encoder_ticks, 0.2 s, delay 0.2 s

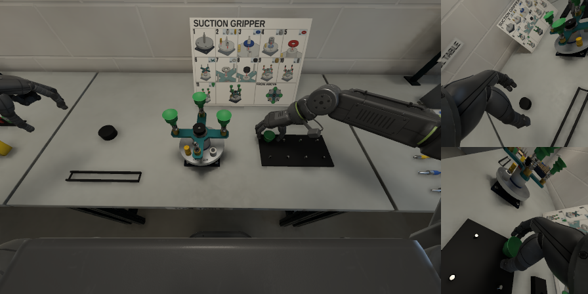R joints 77 62 -89 111 99 -50 -33, 458 -168 35, 0 -1 -100, 26 97 -1, 50, tips 13 8 105, 20 70 105, 5 70 105, -9 34 56, -18 33 50. L joints 126 103 -99 121 100 -79 -4, 380 399 222, 0 0 -100, -91 42 0, 64, tips 12 -1 105, 20 -78 105, 5 -78 105, -9 -34 56, -18 -33 50. Torso joints 686. Base. Head 0 57. Camera 122 1 493, 54 0 -84, 0 -100 0
2920,2749,1036,3311,3179,1479,1668,50,13,8,105,20,70,105,5,70,105,-9,34,56,-18,33,50,3478,3214,917,3423,3183,1152,2003,64,12,-1,105,20,-78,105,5,-78,105,-9,-34,56,-18,-33,50,686,0,0,2048,2049,2699

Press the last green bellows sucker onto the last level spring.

2920,2748,1036,3311,3178,1479,1669,38,13,14,105,20,63,105,5,63,105,-9,34,56,-18,33,50,3478,3214,917,3423,3183,1152,2003,65,12,-1,105,19,-78,105,5,-78,105,-9,-34,56,-18,-33,50,686,0,0,2048,2048,2699
